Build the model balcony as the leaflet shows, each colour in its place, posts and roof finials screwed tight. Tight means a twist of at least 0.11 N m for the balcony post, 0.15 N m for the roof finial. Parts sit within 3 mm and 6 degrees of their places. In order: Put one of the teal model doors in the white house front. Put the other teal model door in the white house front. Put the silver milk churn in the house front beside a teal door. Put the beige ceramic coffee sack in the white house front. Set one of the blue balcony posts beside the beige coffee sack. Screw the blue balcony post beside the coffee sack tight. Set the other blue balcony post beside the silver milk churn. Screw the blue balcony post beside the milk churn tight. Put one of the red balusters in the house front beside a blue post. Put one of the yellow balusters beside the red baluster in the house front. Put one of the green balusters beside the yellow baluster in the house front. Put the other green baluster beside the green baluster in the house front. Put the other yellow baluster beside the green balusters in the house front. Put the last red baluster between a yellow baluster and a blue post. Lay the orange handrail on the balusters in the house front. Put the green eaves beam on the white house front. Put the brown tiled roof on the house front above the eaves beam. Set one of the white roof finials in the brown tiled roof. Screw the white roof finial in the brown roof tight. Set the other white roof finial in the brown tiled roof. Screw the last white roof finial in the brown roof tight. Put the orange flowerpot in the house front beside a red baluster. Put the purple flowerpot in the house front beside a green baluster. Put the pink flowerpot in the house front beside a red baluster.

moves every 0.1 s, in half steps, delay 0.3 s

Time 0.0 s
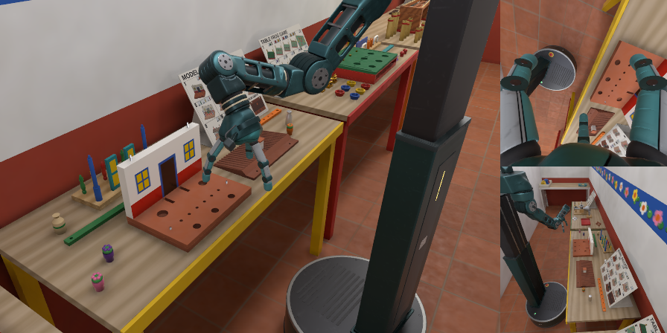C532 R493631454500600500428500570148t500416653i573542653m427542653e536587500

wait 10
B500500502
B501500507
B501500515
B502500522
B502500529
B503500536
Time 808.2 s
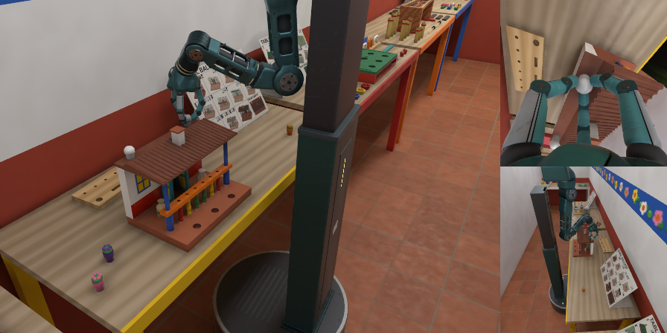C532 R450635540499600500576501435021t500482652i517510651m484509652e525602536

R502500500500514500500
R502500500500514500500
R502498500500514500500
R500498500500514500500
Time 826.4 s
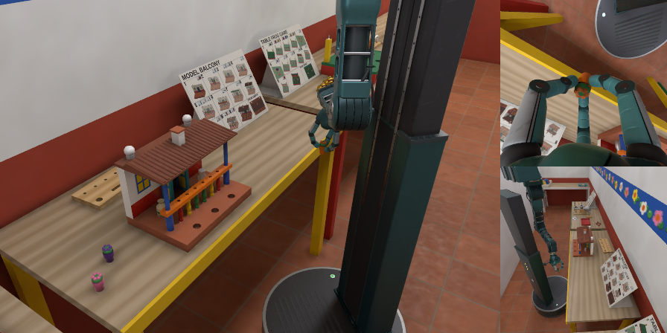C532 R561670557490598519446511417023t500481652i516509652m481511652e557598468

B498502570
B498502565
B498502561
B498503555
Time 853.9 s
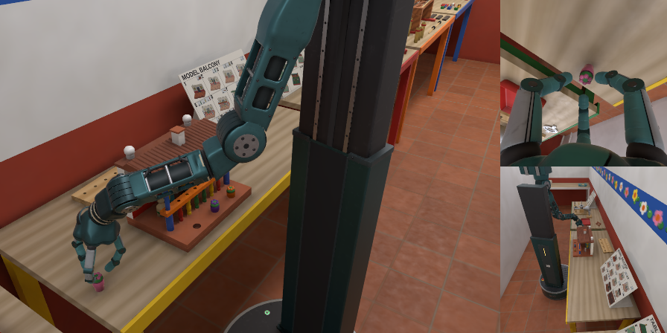C532 R408678422481597487587511452042t500471653i526515652m475515653e493598436

R500524500
R502516502
hold
R500502500
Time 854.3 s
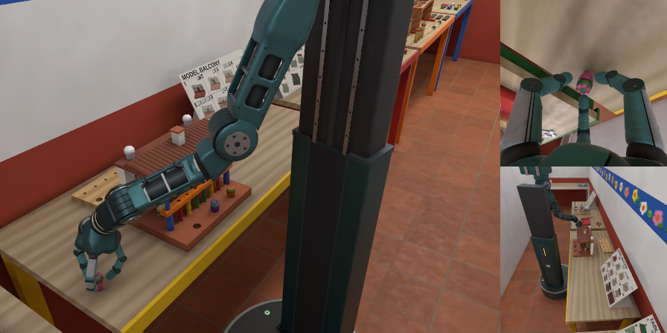C532 R408685422481597487587511452042t500471653i526515652m475515653e489596435

hold
Rt500505500i496498500m505497500
hold
Rt500505500i496498500m505497500
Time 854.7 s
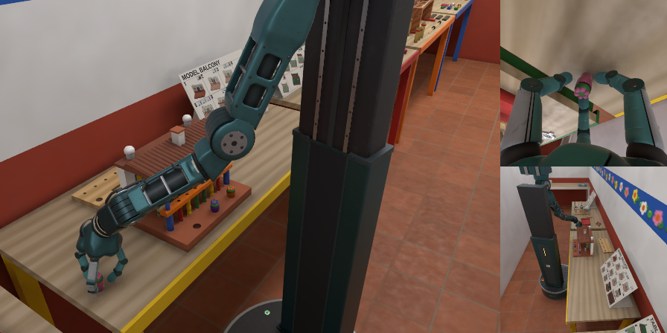C532 R408686422481597487587511452042t500471653i526515652m475515653e488596435

Rt500505500i496497500m505497500
Rt500505500i496498500m505497500
Rt500505500i496498500m505497500
Rt500505500i496497500m505497500
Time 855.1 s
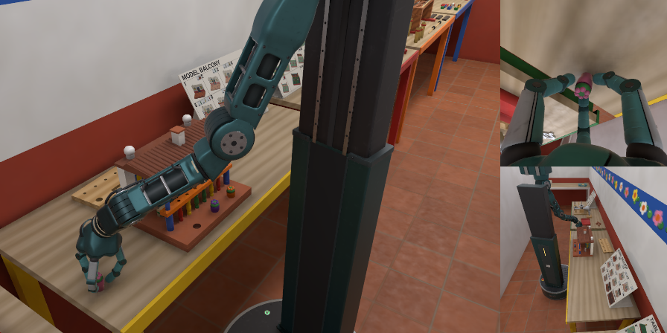C532 R408686422481597487587511452032t500476653i522513652m480512653e488596435

Rt500502499i498499499m503498498
Rt500505497i494497497m507496496
Rt500508496i490494495m511494494
R500500500500498500500t500509496i489493495m512493494
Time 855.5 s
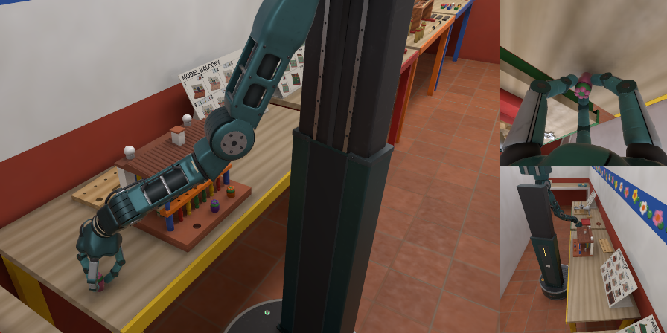C532 R408686422481597487587511452024t500480653i519511653m483510654e488596435

hold
hold
hold
hold
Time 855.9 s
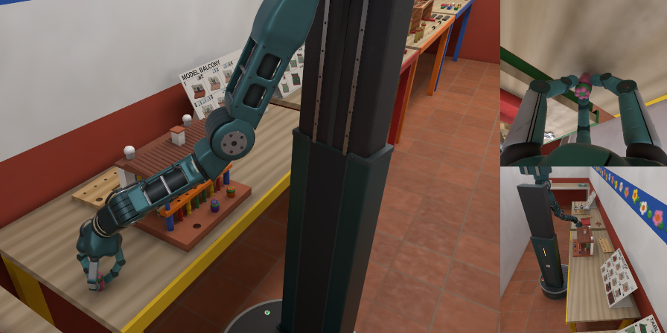C532 R408687422481597487588511453022t500481652i518510652m484509653e488596435

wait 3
R500494500
R500488502500502500500
R500480502500504500500
R504474502500506500500
R519478510500516500500
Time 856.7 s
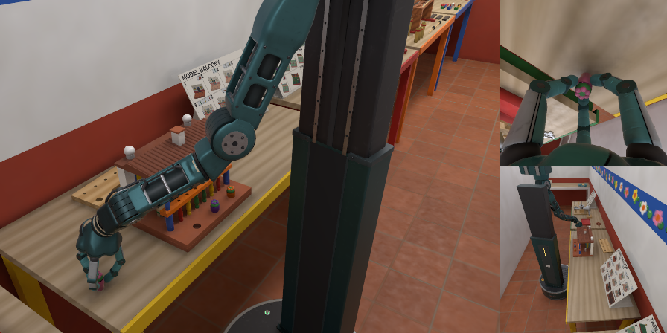C532 R408686422481597487587511453022t500481652i518510652m484509653e488596435

R534484521498526502500
R549490531500530504500
R558496536502532504500
R562500538502530504500
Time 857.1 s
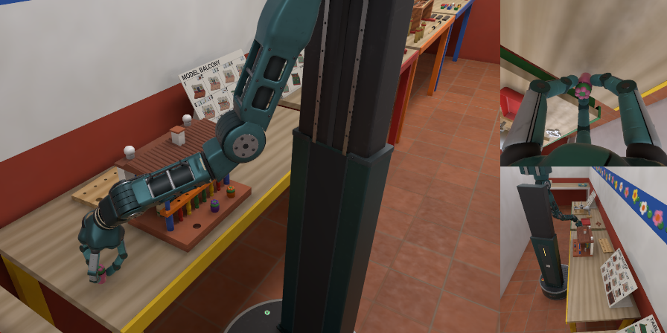C532 R411681424480597489583511445022t500481652i518510652m484509653e493598436

R564500540500528504500
R564498538500526502500
R566494536502526500500
R568492533500528500500
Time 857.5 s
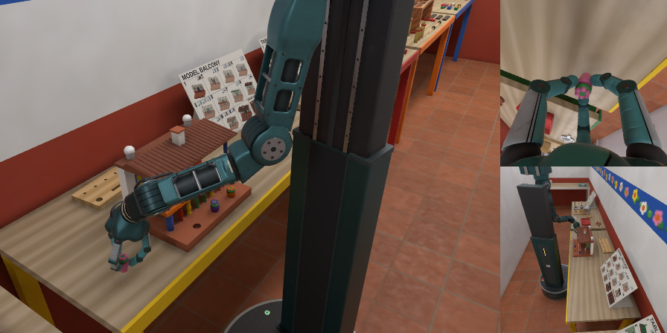C532 R423680432474597495567514427022t500481652i518510652m484509653e507601439

R566492534500528498500
R564490538498530496500
R562488540498530496500
R557488547500530498500
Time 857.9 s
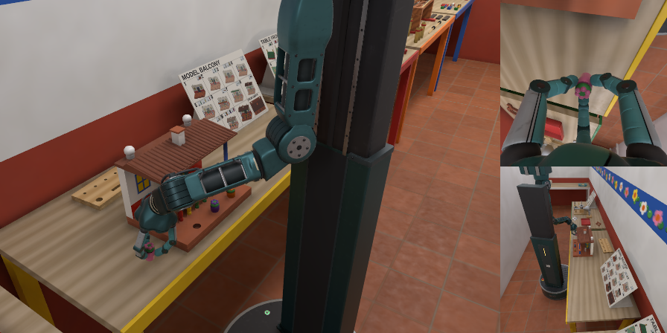C532 R438679440473596500551514415022t500481652i518510652m484509653e520603443

R552488553500530498500
R544488560500528498500
R538488563500528500500
R532490559502526500500i489493494
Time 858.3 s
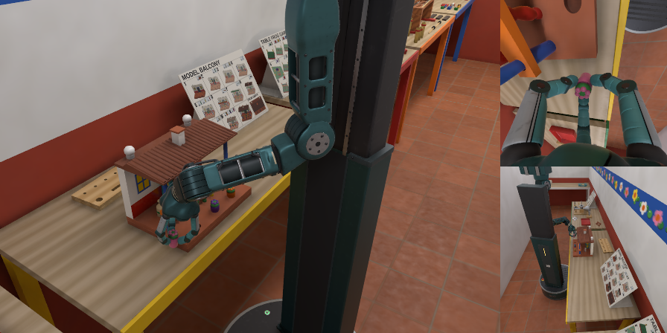C532 R451676450475597505530512406022t500481652i518510652m484509653e530602446

R527496554502526498500
R519504546500524496500
R512510537499520494500t500507497i491494495m510495495
R507514527497516492500t500506498i492495496m508495496
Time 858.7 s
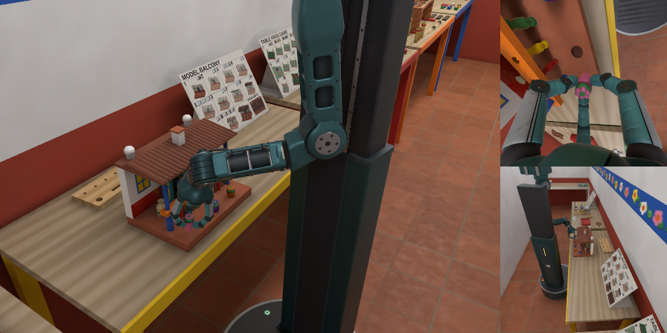C532 R459674463477597509510512401022t500481652i518510652m484509653e537601445

R502516520497512492500i492495496
R497516512497508494500
R498514504498504496500i492495496
R498506502500502498500
